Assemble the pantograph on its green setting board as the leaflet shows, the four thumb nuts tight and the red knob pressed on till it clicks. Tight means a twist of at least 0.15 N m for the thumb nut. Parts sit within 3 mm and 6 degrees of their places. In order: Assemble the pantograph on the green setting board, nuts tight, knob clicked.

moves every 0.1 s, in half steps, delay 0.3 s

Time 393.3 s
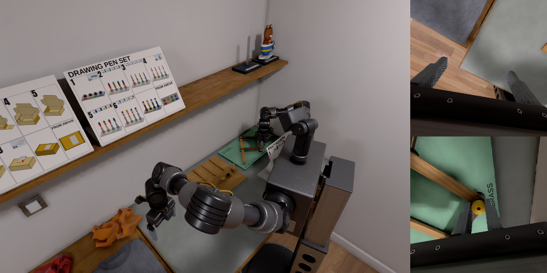C536 R594787598500600501559500419023e649699586 L450713387500600500549500587110e496628346

R498500499500596500500
R498500499500586500500
R500500500499570502500
R500500500499546502500
hold
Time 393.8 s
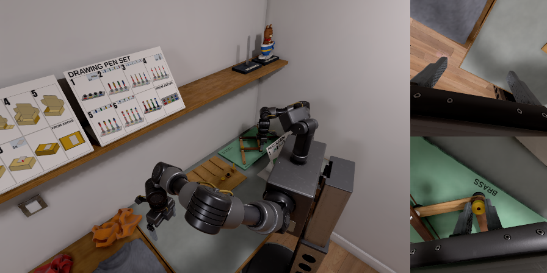C536 R594787598501600500483500401023e649699586 L450713387500600500549500587110e496628346

R500500500500506500500
hold
hold
R500500500500500500514
R500500500500500500510
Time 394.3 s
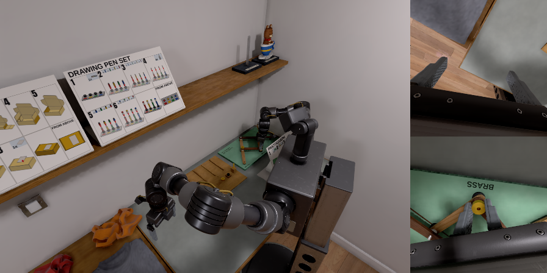C536 R594787598500600500457500410023e649699585 L450713387500600500549500587110e496628346

hold
hold
R500500500500496500500
R498500499500480500500
R498500499500458500500
R500500500500430500500
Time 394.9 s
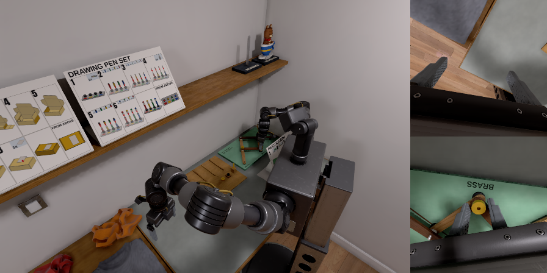C536 R594787598500600500458500409033e649699585 L450713387500600500549500587110e496628346

R500498500500408500500
R500498500500398500500
R501498498500394500500
R501500498500392500500
R502500501500392500500
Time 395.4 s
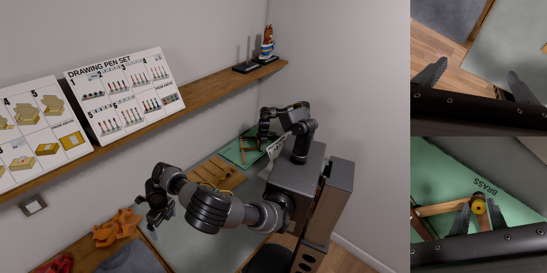C536 R594787598500600500515500401033e649699586 L450713387500600500549500587110e496628346

R502500501500394500500
R500500500500394500500
R500500500500394500500
R500500500500392500500
R500500500500394500500
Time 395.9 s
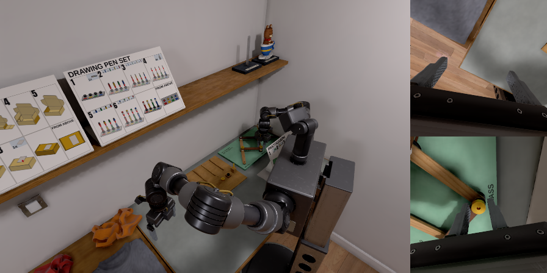C536 R594787598500600500587500450033e649700585 L450713387500600500549500587110e496628346

R500500500500394500500
R500500500500394500500
R500500500500394500500
R500498500500394500500
R500498500500396500500
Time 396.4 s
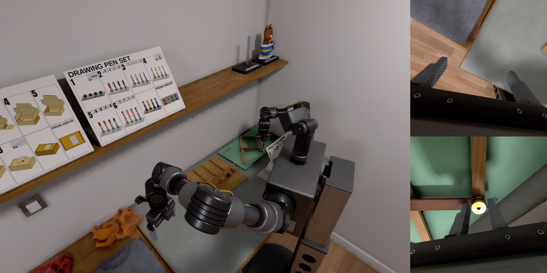C536 R594787598500600500593500537033e649700585 L450713387500600500549500587110e496628346

R500500500499412502500
R500500500499436502500e502492501
R500500500500464500500
hold
hold
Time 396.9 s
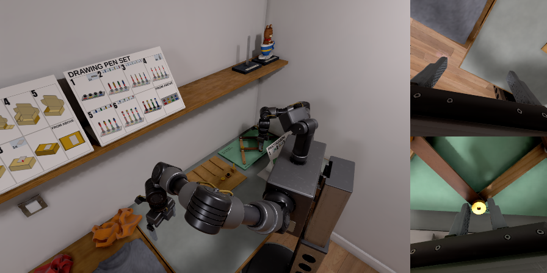C536 R594787598500600500540500592033e649699585 L450713387500600500549500587110e496628346

R501500498500502500497
R501500498500500500497
R500500500500500500497
R500500500500500500497
R500500500500500500497
